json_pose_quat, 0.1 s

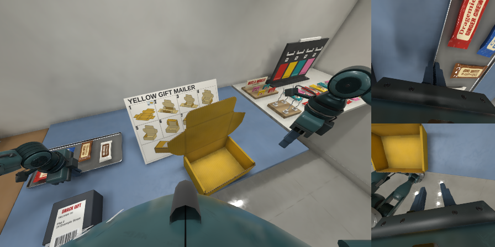R 380 -332 213, 0 14 -99, 64 -76 -11, 36. L 359 453 21, 19 7 -98, 92 33 20, 4. Base. Head 0 45. Camera 111 0 560, 71 0 -71, 0 -100 0
{"right": {"position": [0.380, -0.332, 0.213], "rotation": [0.065, -0.937, -0.342, -0.022], "gripper": 0.036}, "left": {"position": [0.359, 0.453, 0.021], "rotation": [0.059, 0.574, 0.812, 0.084], "gripper": 0.004}, "base": [0.000, 0.000, 0.000], "head": [-0.001, 0.784]}

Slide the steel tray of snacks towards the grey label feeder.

{"left": {"rotation": [0.062, 0.574, 0.813, 0.081], "gripper": 0.022}, "head": [-0.003, 0.784]}
